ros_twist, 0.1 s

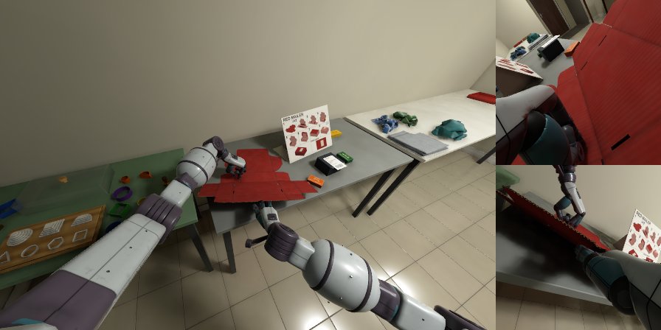R 524 -81 813, 17 0 -98, 98 -1 17, 33, tips 72 128 92, 37 174 124, 6 190 126. L 844 56 802, -1 0 -100, -16 99 0, 0, tips 30 -54 100, 25 -62 154, 8 -54 93. Base. Head 0 42. Camera 156 -1 1515, 74 0 -67, 0 -100 0

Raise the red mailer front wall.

right_twist: {linear: {x: -0.105, y: -0.002, z: -0.064}, angular: {x: 0.00, y: 0.00, z: 0.00}}
right_gripper: {position: 0.032}
right_thumb: {thumb_x: 0.000, thumb_y: 0.000, thumb_z: 0.000}
right_index: {index_x: 0.000, index_y: 0.000, index_z: 0.000}
right_middle: {middle_x: 0.000, middle_y: 0.030, middle_z: -0.030}
left_twist: {linear: {x: 0.000, y: 0.000, z: 0.000}, angular: {x: 0.00, y: 0.00, z: 0.00}}
left_gripper: {position: 0.000}
left_thumb: {thumb_x: 0.000, thumb_y: 0.000, thumb_z: 0.000}
left_index: {index_x: 0.000, index_y: -0.010, index_z: 0.000}
left_middle: {middle_x: 0.000, middle_y: 0.000, middle_z: 0.000}
cmd_vel: {linear: {x: 0.000, y: 0.000}, angular: {z: 0.00}}
head: {pan: 0.00, tilt: 0.00}
